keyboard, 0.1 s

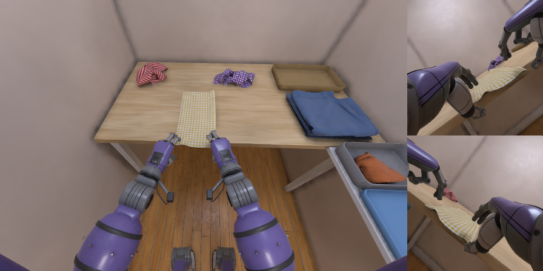R 33 483 295, -17 74 65, -19 -67 72, 55, tips 15 12 124, 24 81 126, 6 82 126, -10 40 66. L -111 491 290, 18 74 65, -19 67 -72, 54, tips 15 -12 124, 24 -81 125, 7 -81 125, -10 -40 66. Base. Head 0 54. Camera 1318, 0 81 58, 100 0 0

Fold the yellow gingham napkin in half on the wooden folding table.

R> a2 f6 w1 L> f5 w4
